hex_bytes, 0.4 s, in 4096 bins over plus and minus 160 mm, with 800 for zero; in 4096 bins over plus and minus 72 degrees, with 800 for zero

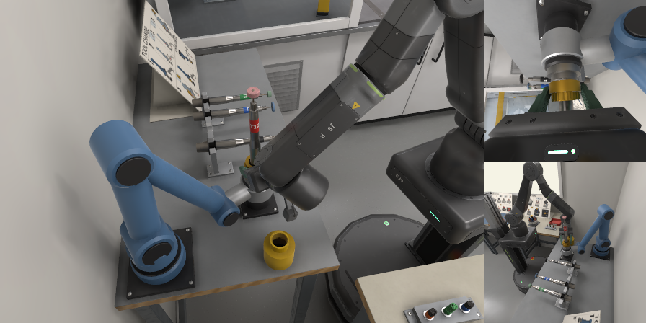R -1 600 522, -37 58 73, -89 0 -46, 59. Camera 758, -4 75 67, 100 6 0

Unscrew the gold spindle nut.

7ED8077FA5237FB6058EC
